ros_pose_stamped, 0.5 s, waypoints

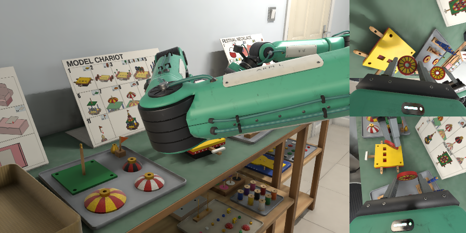R 629 -146 131, 38 61 -69, 92 -31 23, 55. L 649 22 107, 1 -51 -86, 28 -82 49, 55. Base. Camera 129 815 436, 56 -76 -33, -81 -59 0
right_pose: {position: {x: 0.6293, y: -0.1461, z: 0.1314}, orientation: {x: -0.721, y: -0.571, z: -0.370, w: 0.132}}
right_gripper: {position: 0.0548}
left_pose: {position: {x: 0.6485, y: 0.0217, z: 0.1075}, orientation: {x: 0.954, y: 0.138, z: -0.035, w: 0.263}}
left_gripper: {position: 0.0549}
base: {forward: 0.0000, left: 0.0000, turn_left: 0.000}

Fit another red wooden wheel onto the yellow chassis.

right_pose: {position: {x: 0.6191, y: -0.0955, z: 0.0803}, orientation: {x: -0.720, y: -0.571, z: -0.370, w: 0.133}}
right_gripper: {position: 0.0449}
left_pose: {position: {x: 0.6657, y: 0.0627, z: 0.1115}, orientation: {x: 0.911, y: 0.294, z: -0.135, w: 0.254}}
left_gripper: {position: 0.0449}
base: {forward: -0.0001, left: -0.0001, turn_left: 0.000}
